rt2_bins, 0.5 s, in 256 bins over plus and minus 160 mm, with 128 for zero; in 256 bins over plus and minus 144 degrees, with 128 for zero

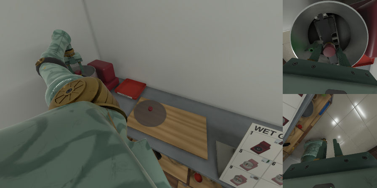R 498 -361 145, 0 0 -100, 10 -100 0, 22. L -24 817 240, 0 0 -100, 98 18 0, 50. Base. Head 64 43. Camera 110 75 598, 32 66 -68, 90 -44 0

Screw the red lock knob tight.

0 128 128 128 128 128 128 204 127 128 128 128 128 178 139 128 128 128 128 128
